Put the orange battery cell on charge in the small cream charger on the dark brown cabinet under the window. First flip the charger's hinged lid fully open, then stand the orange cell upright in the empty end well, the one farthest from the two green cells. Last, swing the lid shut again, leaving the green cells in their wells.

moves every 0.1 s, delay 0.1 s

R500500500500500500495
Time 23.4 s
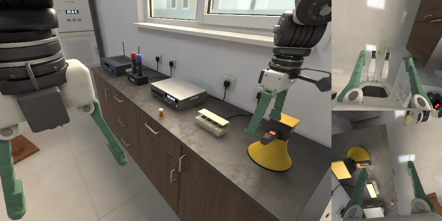C531 R573575353500600500420500440124e631489310 L467556292500600500580500560124e420476237

R498502502501499502500e503501497
R496504505502497505491e508503493
R493506509504496510500e514507488
R488508514505495514495e520516488
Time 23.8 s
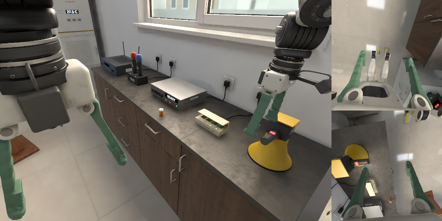C531 R571577355492600503422496437115e634490307 L467556292500600500580500560124e420476237

R484508518505494517500
R482507520505493518495e524537498
R481506523506493517500
R480505524506493517495
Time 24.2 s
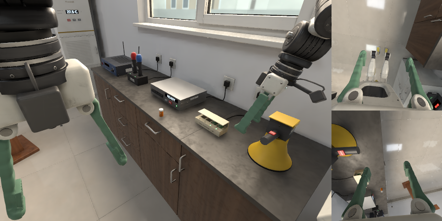C531 R563580364466594508432482429105e643504306 L467556292500600500580500560124e420476237

R478504527506493517500
R478504530506493517496
R477507534506492516500
R475509538506491516495
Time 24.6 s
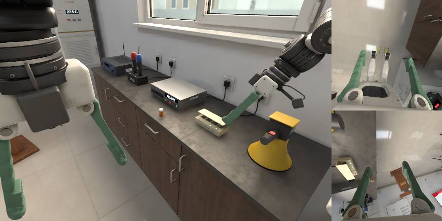C531 R554582377443581510447473419097e646518311 L467556292500600500580500560124e420476237

R475511537506492513500
R478512532506493510500
R479512529506493508500
R481511527505494506495
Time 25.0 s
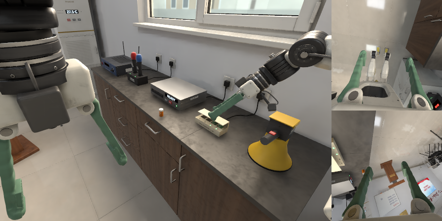C531 R545587389430571508461471412092e643529319 L467556292500600500580500560124e420476237

R483513523504495503500e475555529
R483513521504494502500
R483512520505494502496
R481516521505493500500
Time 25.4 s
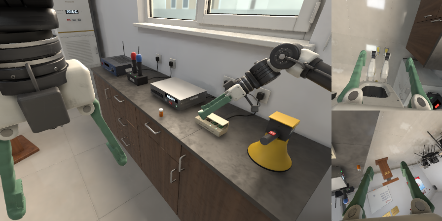C531 R536593401425566505473476407083e629554334 L467556292500600500580500560124e420476237

R478520525506491498500
R476523528508490497495
R477526528509489494500
R479526526510488491495e452491526
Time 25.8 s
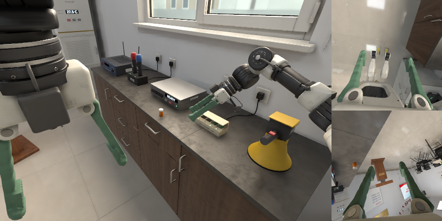C531 R526603412427568500488487402078e609560347 L467556292500600500580500560124e420476237

R483523524510489489500
R489521521510490487496e460480517
R495518519510490486500
R500515517510491486495e470477509
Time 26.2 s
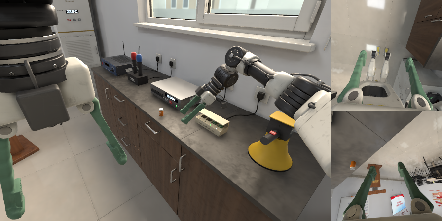C531 R521612421440580499505502400069e590551355 L467556292500600500580500560124e420476237

R503513514510492485500
R505511513509492484495e478479505
R507511511508492483500
R511507512508492482495e477478503
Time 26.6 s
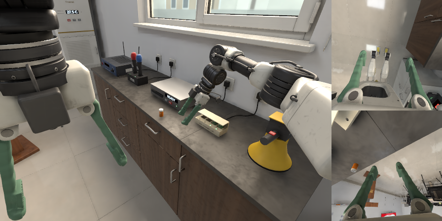C531 R523617426459591503519512403059e579543357 L467556292500600500580500560124e420476237

R511505511508492483500
R513505508507492483496e482483500
R513505507507493483500
R514504508507493483495e485484499
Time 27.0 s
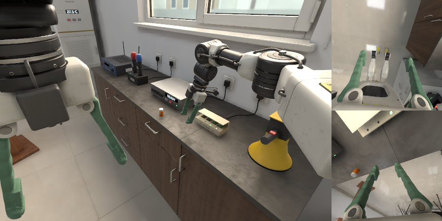C531 R527619430479597509533515407051e573537358 L467556292500600500580500560124e420476237

R514504507506493483500
R514502507506493483500e481489499
R515503507506493483500
R514501507506493483500
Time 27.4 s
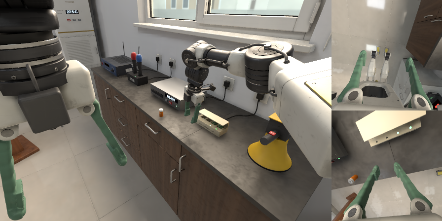C531 R533621433502599517547514413046e565532358 L467557292500600500580500560124e420477237

R513502506506493482500
R512500506507493482500
R511500506507493483500
R510500506506492484500
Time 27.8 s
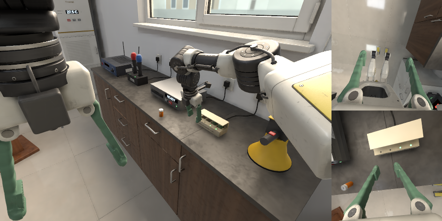C531 R540621437527592529560507420046e557532357 L467557292500600500580500560124e420477237

R508500505506493485500
R505500504506494487500
R504500503504495490500
R503500502502497494500
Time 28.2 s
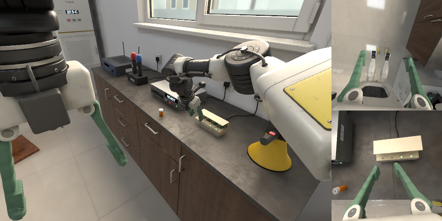C531 R542621439541583539568501427046e553532357 L467557292500600500580500560124e420477237

hold
R500500500501499499500
hold
R500500500500500500500
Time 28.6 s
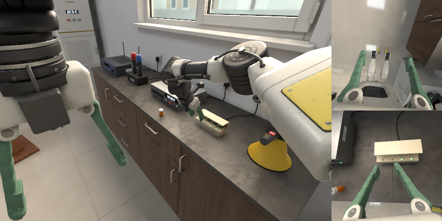C531 R543621439542581541570500428046e553533357 L467557292500600500580500560124e420477237

hold
hold
R505508504
R510516508
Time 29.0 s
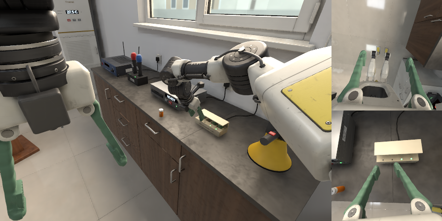C531 R543622439542581541570500428046e553533357 L467557292500600500580500560124e420477237

R513519510
R513517511
R514511511
R513503510
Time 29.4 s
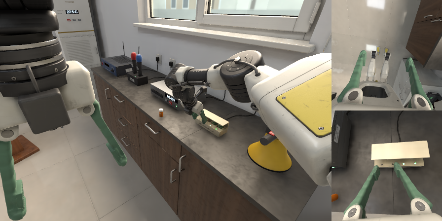C531 R548629443542581540569500428046e552538357 L467557292500600500580500560124e420477237

R509494507e506502501
R504487503
R504482503
R506480505
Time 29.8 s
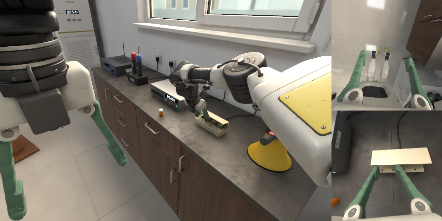C531 R552626446542581541569500428046e554539357 L467557292500600500580500560124e420477237

R510481508
R513484509
R515488510
R514493510
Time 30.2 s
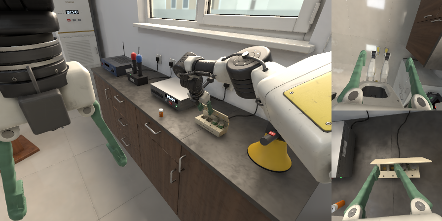C531 R557618450542581541569500428046e556535357 L467557292500600500580500560124e420477237

R512497509
R509499507
R505499504
hold
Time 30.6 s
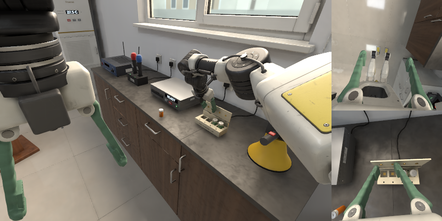C531 R561617453542581540569500428046e556537357 L467557292500600500580500560124e420477237

hold
R500500500
R499500500
R490500498501499500500
R478500495501497500500
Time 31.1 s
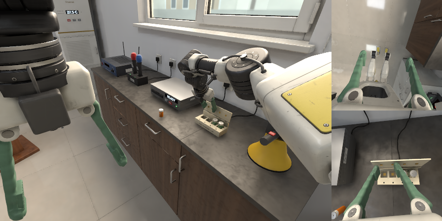C531 R559617453542581541570500428046e556536357 L467557292500600500580500560124e420477237

R464500493501493500500
R455501493501489500504
R457502499501486501500
R463504507501483502500
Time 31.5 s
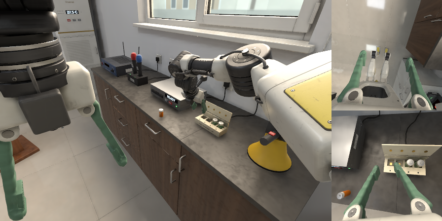C531 R544617450536580547578501438046e555534357 L467557292500600500580500560124e420477238

R468505511501482502500
R469505512501482502500
R468504512502482501500
R468504511504482501500
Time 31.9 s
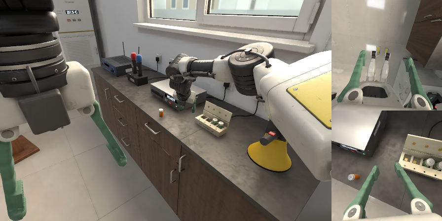C531 R528619456519580557593504463050e556534357 L467557292500600500580500560124e420477237

R468504511505482501500
R469504511505482500503
R469504512506482500500e506509502
R468504512507483500500e507513502
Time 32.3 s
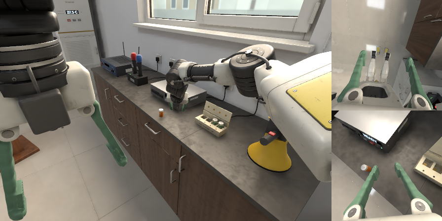C531 R514621460503575566599505490053e558535358 L467556292500600500580500560124e420476237

R469504511507483499497
R469503511508483499500
R471503510508485499500
R475503508508487499500
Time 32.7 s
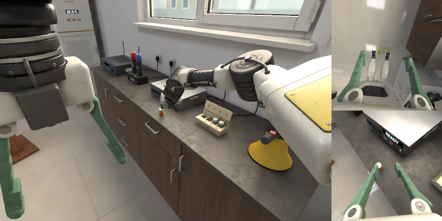C531 R502621464489569572599503512050e558538358 L467555292500600500580500560124e420476237

R481502506506491499500e499510500
R489502504504494499500
R495501503
R499500501
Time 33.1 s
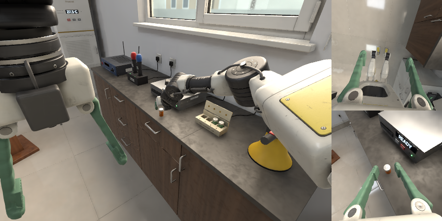C531 R495622467482563575597500524050e557542358 L467556292500600500580500560124e420476237

R500500500
hold
R500501501500500500497
R500506503
R499512505500500500493
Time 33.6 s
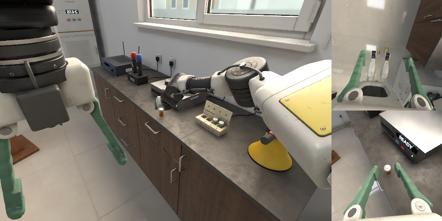C531 R495623467481563575597500524048e556543358 L467556292500600500580500560124e420476237

R497516507
R496516509500500500497
R498514507
R498510505
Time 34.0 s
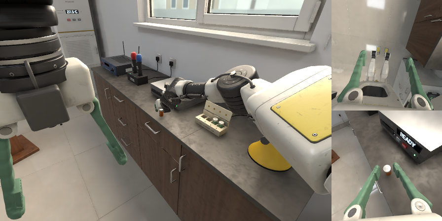C531 R494629470481564575597500524040e549550356 L467556292500600500580500560124e420476237

R499505503
hold
hold
R500500500500500500460
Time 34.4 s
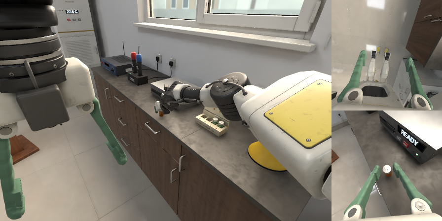C531 R493631472481563575597500524040e548552356 L467556292500600500580500560124e420476237

hold
hold
hold
hold
hold
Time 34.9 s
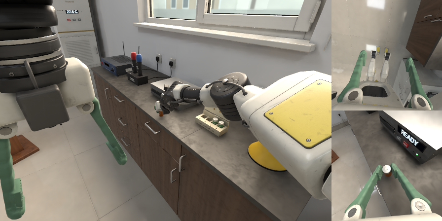C531 R493631472481563575597500524024e548552356 L467556292500600500580500560124e420476237

hold
hold
R505490499500502500500
R511479497500505500500
R521469495499509501500
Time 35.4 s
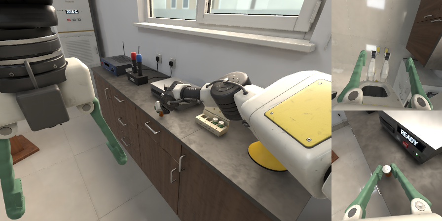C531 R495629471483563576598500522024e551548356 L467556292500600500580500560124e420476237

R528468492497513501500
R533478491495516500500
R533492491494518500500
R534499491495519500500
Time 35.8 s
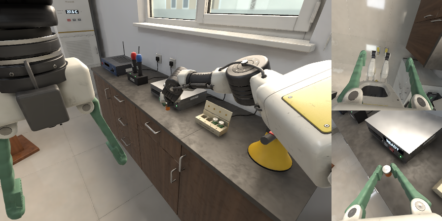C531 R507618468497566575600502502024e556540358 L467556292500600500580500560124e420476237

R534500491496519499500
R535499490496520499500
R535499489497520499500
R534500489499519498500
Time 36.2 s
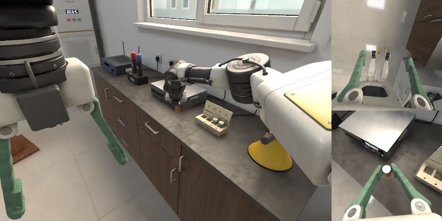C531 R522617464518571569597501474024e554540357 L467556292500600500580500560124e420476237

R534500490500520498500
R534500490501520498500
R534499490502519497500
R534499490503519496500
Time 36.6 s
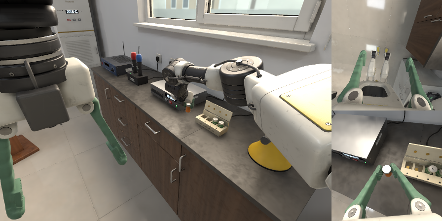C531 R537617459538570561585500448024e549542356 L467556292500600500580500560124e420476237

R533499490504518497500
R529502491504515497500
R526506493504511497500
R521508496
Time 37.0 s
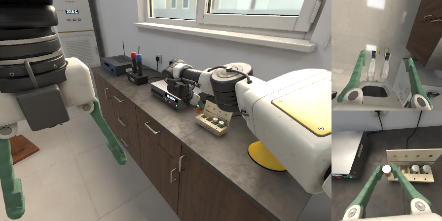C531 R550618456554565554570500429024e544547355 L467556292500600500580500560124e420476237

R516509498
R508506499500501500500
hold
R499500500
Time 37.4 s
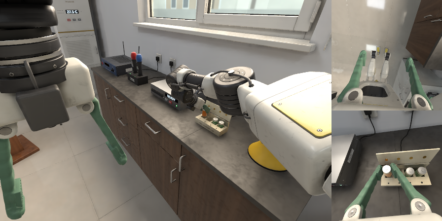C531 R556620455557563553568500426024e547548356 L467556292500600500580500560124e420476237

hold
hold
R500502500
R500504500
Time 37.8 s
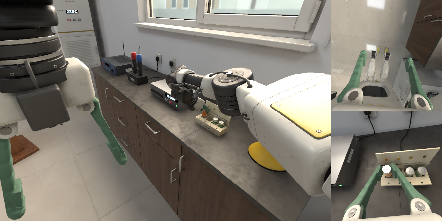C531 R556621455557563553568500426024e547548356 L467556292500600500580500560124e420476237

R500505501
R500506501
R500506500
R500506500
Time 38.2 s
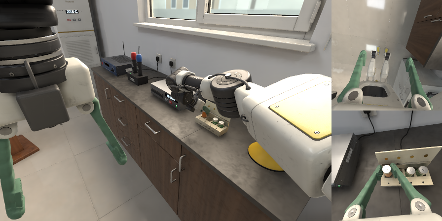C531 R556623455557563553568500426024e546550356 L467556292500600500580500560124e420476237

R500505500
R499505500
R499505500
R499506500
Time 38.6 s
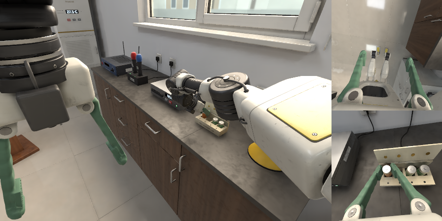C531 R556625455557563553568500426024e545552355 L467556292500600500580500560124e420476237

R500506500
R500506499
R500504499
R500502500
